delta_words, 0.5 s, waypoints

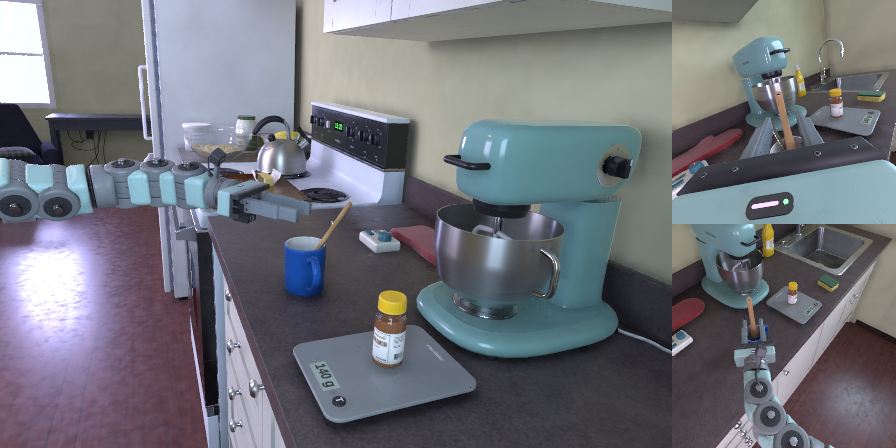R -59 248 822, 92 6 -39, -39 0 -92, 40. Base. Camera 406, 1 31 95, 100 -5 0

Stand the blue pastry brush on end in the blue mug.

R left 46 up 38 away 20 tipaway 0 open 39 B500500500
